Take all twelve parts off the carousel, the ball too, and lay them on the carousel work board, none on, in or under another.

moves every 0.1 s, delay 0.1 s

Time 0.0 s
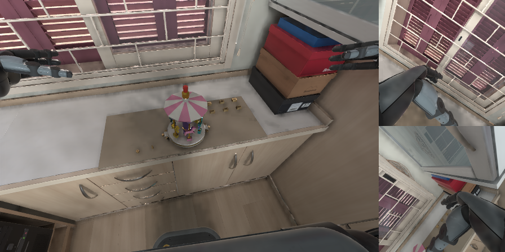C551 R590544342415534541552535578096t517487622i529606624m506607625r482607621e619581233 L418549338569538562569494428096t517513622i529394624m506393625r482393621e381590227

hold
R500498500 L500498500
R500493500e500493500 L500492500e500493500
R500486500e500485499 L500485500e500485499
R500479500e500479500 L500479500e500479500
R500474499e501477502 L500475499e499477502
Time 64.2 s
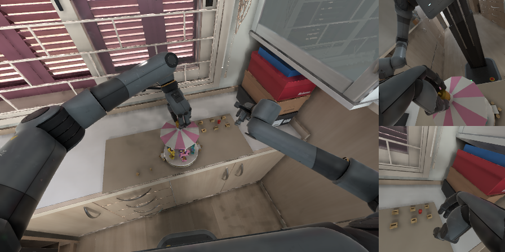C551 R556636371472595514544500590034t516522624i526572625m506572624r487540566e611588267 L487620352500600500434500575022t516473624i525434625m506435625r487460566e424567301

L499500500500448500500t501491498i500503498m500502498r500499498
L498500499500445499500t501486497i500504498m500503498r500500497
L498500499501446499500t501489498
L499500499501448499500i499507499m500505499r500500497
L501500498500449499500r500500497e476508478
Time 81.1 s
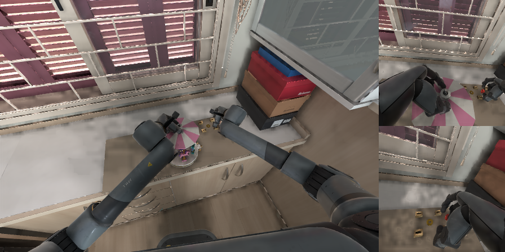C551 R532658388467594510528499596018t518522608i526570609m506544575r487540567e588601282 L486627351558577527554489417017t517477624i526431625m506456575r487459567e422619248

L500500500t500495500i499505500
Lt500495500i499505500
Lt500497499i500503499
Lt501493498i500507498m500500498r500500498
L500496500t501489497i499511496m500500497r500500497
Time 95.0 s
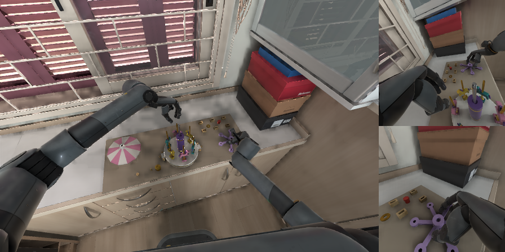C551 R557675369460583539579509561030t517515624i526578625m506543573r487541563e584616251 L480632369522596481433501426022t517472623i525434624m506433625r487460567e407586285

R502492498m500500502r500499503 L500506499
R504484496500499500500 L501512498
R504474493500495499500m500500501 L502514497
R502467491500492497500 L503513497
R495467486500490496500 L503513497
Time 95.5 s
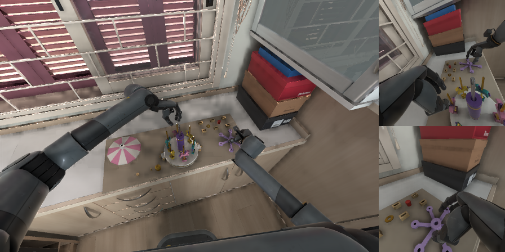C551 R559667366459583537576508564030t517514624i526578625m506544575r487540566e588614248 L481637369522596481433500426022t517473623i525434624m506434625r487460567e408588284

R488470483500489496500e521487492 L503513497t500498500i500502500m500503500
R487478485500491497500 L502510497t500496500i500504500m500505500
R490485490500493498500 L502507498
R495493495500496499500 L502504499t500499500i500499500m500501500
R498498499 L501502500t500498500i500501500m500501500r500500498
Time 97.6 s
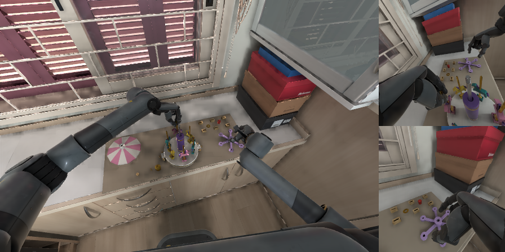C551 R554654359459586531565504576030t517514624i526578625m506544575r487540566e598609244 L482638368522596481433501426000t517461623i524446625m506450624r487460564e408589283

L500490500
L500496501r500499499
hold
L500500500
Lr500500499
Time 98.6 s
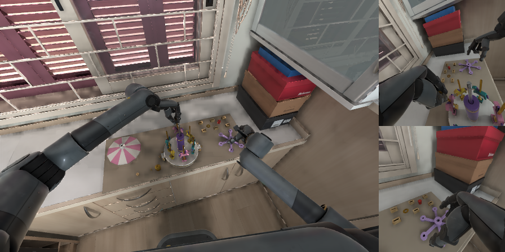C551 R554654359459586531565504576059t516500625i528595626m506556608r487540566e598609244 L482635368522596481433501426000t517460623i524447625m506451624r487459562e407588284

Rm500537508
Rm500517500
hold
hold
hold
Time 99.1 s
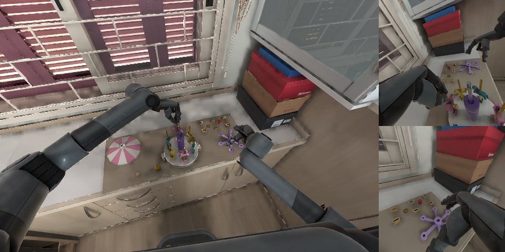C551 R554654359459586531565504576096t516487622i529606623m506607625r487540566e598609244 L482635368522596481433501426000t517460623i524447625m506451624r487459562e407588284

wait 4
L498499502500496500500
L496499505499492499500
L494500508499488498500
L493500511499484498500
L493501512499483498500
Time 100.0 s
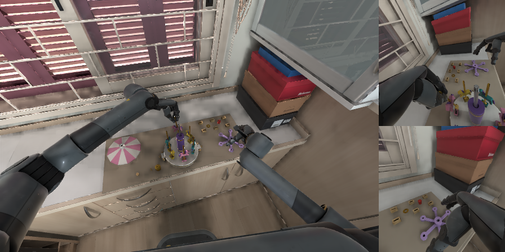C551 R554654359459586531565504576096t516487622i529606623m506607625r487540566e598609244 L480635371527595484447501415000t517460623i524447625m506451624r487459562e407589282

L493502512499482497500
L493503511499482497500
L493503511499482497500e501506496
L493503512499482497500
L494504511500482496500
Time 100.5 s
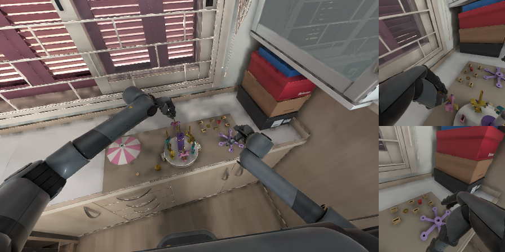C551 R554654359459586531565504576096t516487622i529606623m506607625r487540566e598609244 L477636378536593491475500403000t517459623i524447625m506451624r487459562e407592280

L496506509501483494500
L497506508501484493500
L498506507501484493500
L500506507502483492500
L500508507502483492500
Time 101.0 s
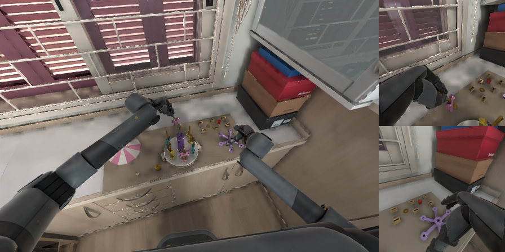C551 R554654359459586531565504576096t516487622i529606623m506607625r487540566e598609244 L475639383549587507510502401000t517459623i524447625m506452624r487459562e413601275

L501510506502484492500
L502511505502484493500
L502511503501483493500
L499511501501484493500
R499499500t500504501i500496501m500495499 L494513498502486493500
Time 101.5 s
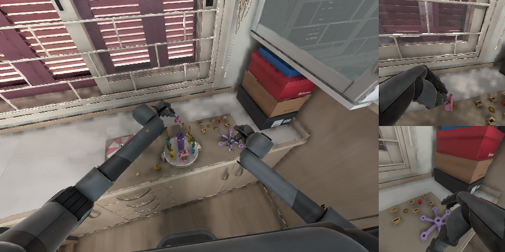C551 R553654359459586531565504576096t516487622i529606623m506607625r487540566e598609244 L476644386556579525540501409000t517459623i524447625m506452624r487459562e423610268

R493495498500498500500 L486517493501492496500
R487489496500496499500t500508502i499494501m500498500 L478520489
R479483495499493497500t500509501i499494500m500496500 L475519489e486502486
R473478494499491497500t500510500i499492500m500491500 L477520490e487501488
R469475493499490497500t500512500i499489500m500488500 L480521491499500502500e490501490
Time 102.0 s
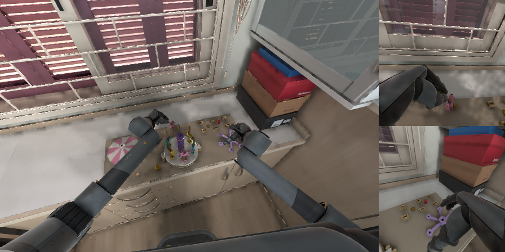C551 R547649357459587527559503581086t517497624i528597625m506601624r487540566e598608246 L467653382557577530547500412000t517459623i524447625m506452624r487459562e422614261

R466474492499489496500t500511500i499488500m500487500 L482523491498500503500e493502492
R464475491499489496500t500513500i499488500m500488500 L485524491498500504500e496502493
R461478490499489496500t500512500i499488500m500488500 L487525491498500504500e499502494
R459482489499488496500t500511500i499488500m500488500 L490525493498500505500e502501497
R459486489499488496500t500509500i499488500m500488500 L493524495497500505500
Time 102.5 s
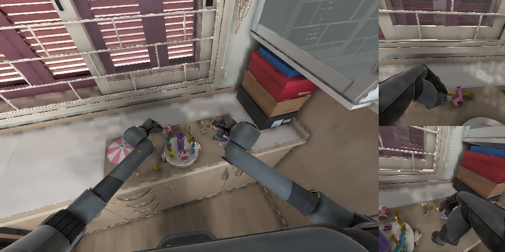C551 R527636352461590518542500591049t517515624i526579625m506581624r487540566e598607254 L458666377552581528547500412000t517460623i524448624m506449626r487459562e419615257

R461490490499490497500t500509500i499489500m500488500 L495520497497500504500
R464494491499491498500t500509500i500495500m500493500e488503520 L496516498498500504500
R472498493499493498500t500503500i500496500m500495500 L498510500t500500499i500496501m500501498r500500501
R480501495499495498500t500503500m500497500 L501504501t500506500i501490501m500493498r500501503
R489502498499497499500i500497500m500498500 L501503500t500509500i501486501m500488499r500501505
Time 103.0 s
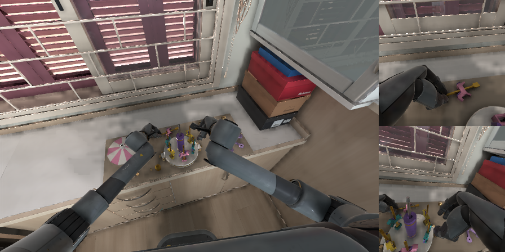C551 R508633347464593510526500597025t517525624i525567625m506567624r487540566e591609266 L456674376547585525547500412002t517464624i524445625m506446625r487459563e421615258

R496501500t500503499r500500498 Lt500509500i501488500m500487500
Rt500501500i500499500r500500501 Li501493500m500488501
Ri500501500r500500501 Li500498500m500490501
Lm500492501
R500501500 L499499500m500494501
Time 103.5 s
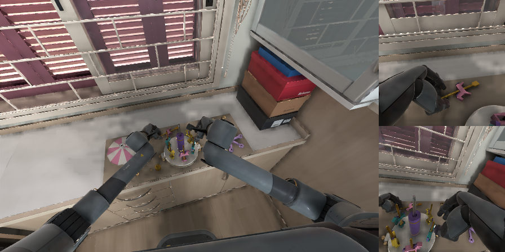C551 R507633347464593509524500597023t517527624i525566625m506567624r487540567e590609266 L456675376547585525547500412023t517472624i525434625m506433623r487460567e421615258

R498507501 L499491500m500496502
R496514502 L498480498499500501500
R495516501 L492473488498500503500m500503500
R495516500t500503500i500497500m500498500 L486472478498500504500m500505500
R495513501t500505500i500495500m500495500 L486478477498500503500
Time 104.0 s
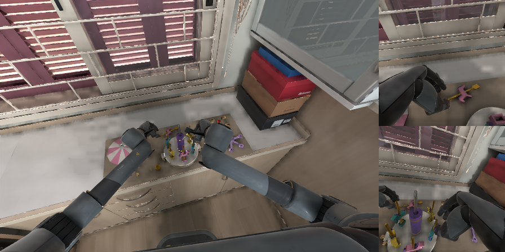C551 R505639347464593509524500597023t517527624i525566625m506566624r487540567e589610265 L453666372544587524547500412024t517473624i525434625m506430625r487460567e417614255

R496511501t500502500i500498500m500498500 L489486481499500502500
R497507501t500504499i500498499m500499499r500500499 L494494490499500501500
Rt500501500i500499500m500498500r500500499 L499498497m500501499
Rt500503499i500498500m500498500
Rt500501500i500499500m500499500r500500501 L500500500
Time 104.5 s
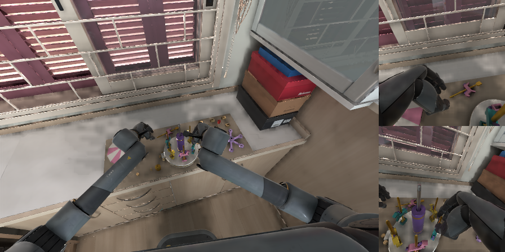C551 R504643347464593509524500597014t517532623i525562625m506563624r487540566e587612265 L449661366542588522547500412023t517473624i525434625m506434625r487460567e410614248

R500499500t500504500i500495500m500496500r500500501
hold
Rt500503500i500495500m500496500
Rt500504500i499495500m500496500
Ri500495500m500496500
Rt500504500i500495500m500496500
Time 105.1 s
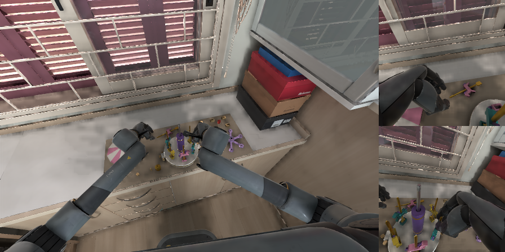C551 R504643347464593509525500597002t517537623i524555625m506557624r487540567e587612265 L449661366542588522547500412022t517473624i525434625m506434624r487460567e410614248

Rt500504500m500495500
Rt500501500m500499500
R500497500t500502499i500498499m500500499r500500498
R501494500r500500497
R501491500t501505498i500497499m500497499
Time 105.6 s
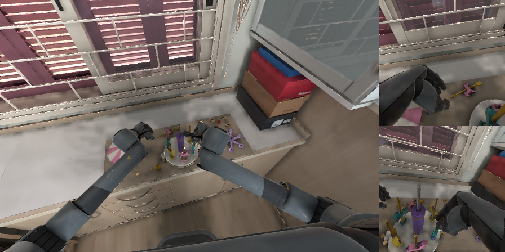C551 R504642347464593509525500597000t517538624i524552625m506554625r487540567e587611265 L449661366542588522547500412022t517473624i525434625m506434624r487460567e410614248

R500489499t501505499r500500497
R500487500
R500486501e502496506
R499490501
hold
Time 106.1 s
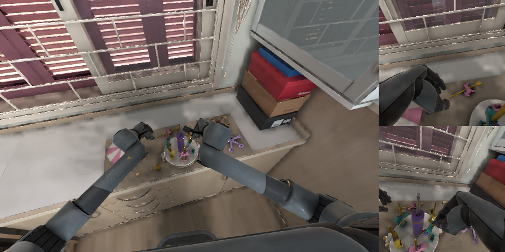C551 R504635348464593509525500597000t517541623i524550624m506553624r487540562e588610267 L449661366542588522547500412022t517473624i525434625m506434624r487460567e410614248

hold
R500500499
R502500499
R508499498501503501500
R516499497501507503500
